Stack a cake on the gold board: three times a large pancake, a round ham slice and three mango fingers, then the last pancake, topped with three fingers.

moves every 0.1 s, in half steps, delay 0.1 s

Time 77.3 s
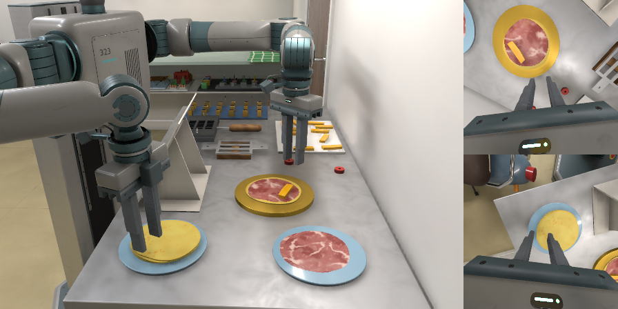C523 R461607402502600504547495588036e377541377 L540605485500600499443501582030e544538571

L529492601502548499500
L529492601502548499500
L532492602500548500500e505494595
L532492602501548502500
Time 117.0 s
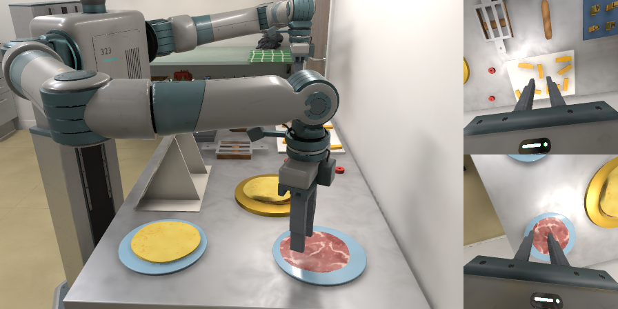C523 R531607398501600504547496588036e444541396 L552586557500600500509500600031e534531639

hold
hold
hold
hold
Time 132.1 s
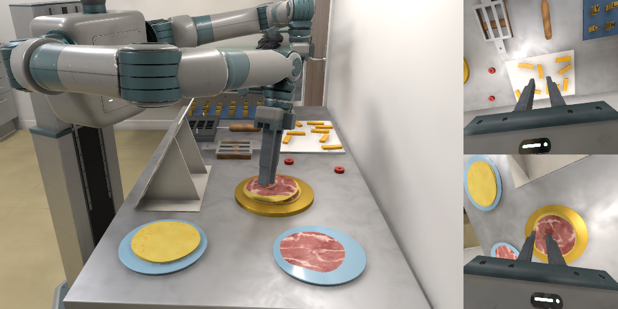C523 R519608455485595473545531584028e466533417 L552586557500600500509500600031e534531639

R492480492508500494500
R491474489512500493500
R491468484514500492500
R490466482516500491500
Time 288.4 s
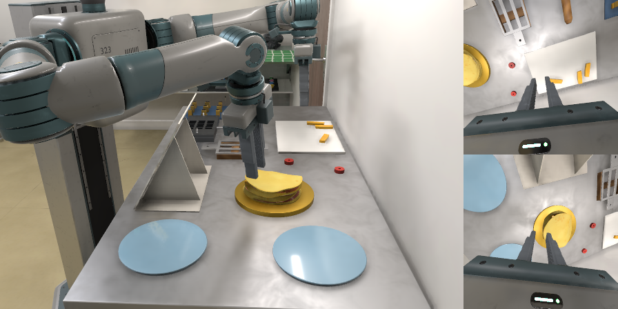C523 R512592441511597521545476586028e430536388 L554584533506600499522500598024e542529618

R487494484498500501500
R479490470496500502500
R471488458
R464484441494500502500
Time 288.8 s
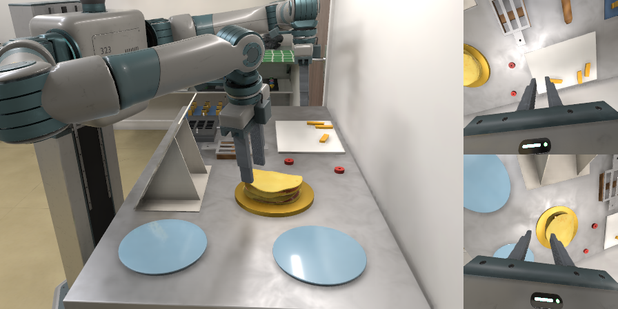C523 R511591438511597520546477586050e428536387 L554584533506600499522500598024e542529618

R457482429493500503500
R451480421491500504500
R447478416492500506500e449484482
R444478413490500506500
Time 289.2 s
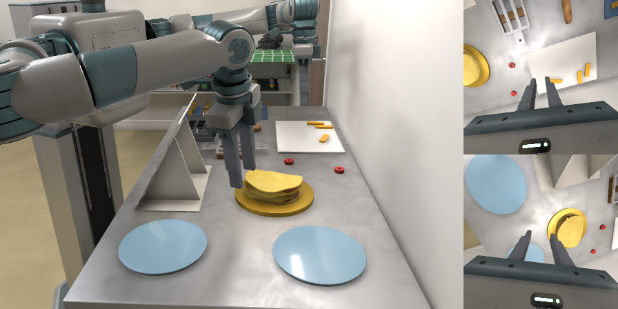C523 R504589427509598517546481587050e421534384 L554584533506600499522500598024e542529618

R444478413490500506500
R445480417
R452482427493500503500
R463486442493500503500
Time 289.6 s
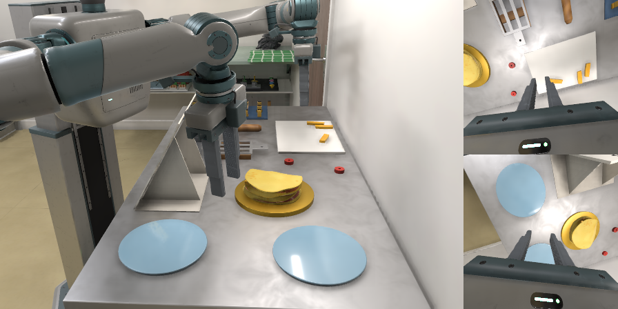C523 R495585412506599512546486588050e410532381 L554584533506600499522500598024e542529618

R472488460
R484492477
hold
hold
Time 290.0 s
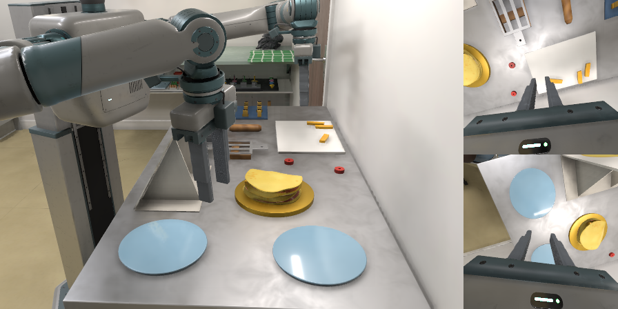C523 R492584407505599510546489588050e407532380 L554584533506600499522500598024e542529618

hold
hold
L503502516500500500503
L508508536
L517518562
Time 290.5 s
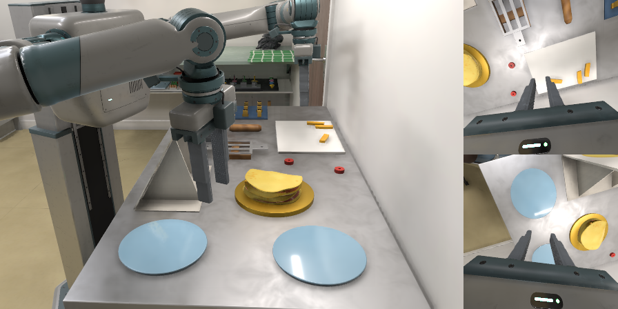C523 R492584407505599510547489588050e407531380 L554584535506600499522500598027e541529619

L524526583
L531534604500502500500
L534538616
L537540623
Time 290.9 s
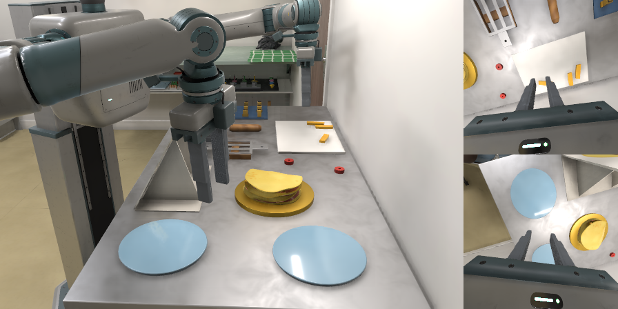C523 R492584407505599510546489588050e407531380 L558588547506600499522500597027e539532628

L538540627
L537540625500502500500
L535540620
L532546606
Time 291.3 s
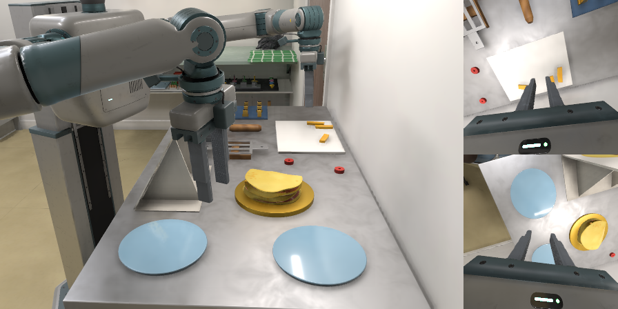C523 R492584407505599510547489588050e407531380 L565595568505600498524500597027e529537648

L528554588
L519564561
L514568539
L506564519
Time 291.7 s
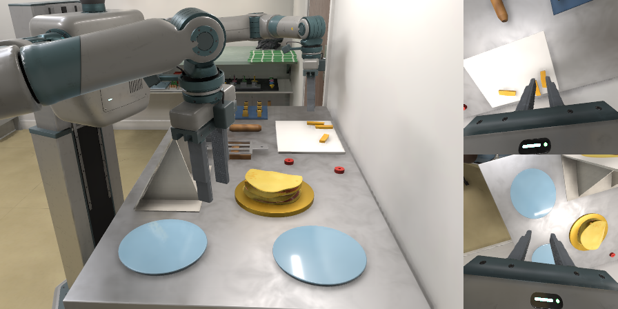C523 R492584407505599510547489588050e407531380 L569604579505600498524500597027e525540655

Re503502501 L503556507e500512500
L501546502
L500536500
L500526500
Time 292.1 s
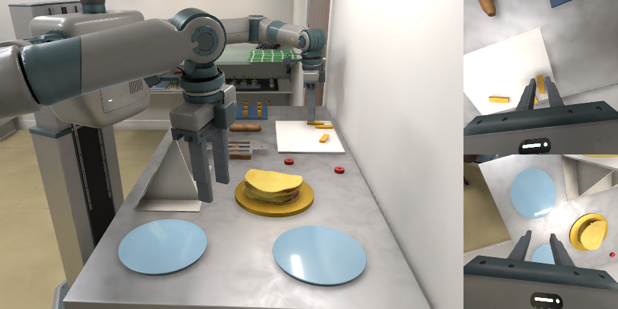C523 R492584407505599509547489588050e407532380 L570613581505600499524500597027e524543656

L498518501
L498510501
hold
hold
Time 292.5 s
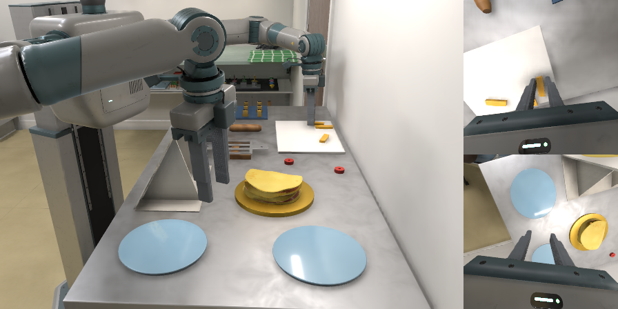C523 R492584407505599509546489588050e407532380 L570616581505600499524500597027e524544656

hold
hold
hold
L497498499
L497498497
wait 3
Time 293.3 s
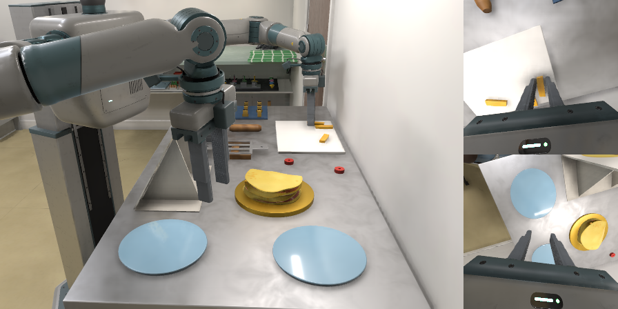C523 R492584407505599510546489588050e407532380 L570616580505600499524500597027e524544656

hold
L498498501500500500496
hold
L498498501500500500496
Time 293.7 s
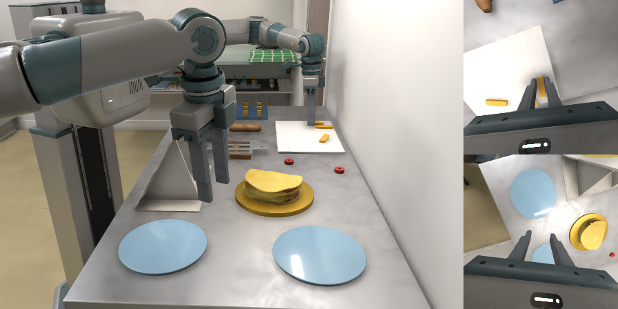C523 R492584407505599510546489588050e407532380 L570616580505600499524500597023e524544655

hold
L498498501500500500496
hold
L498498501500500500496
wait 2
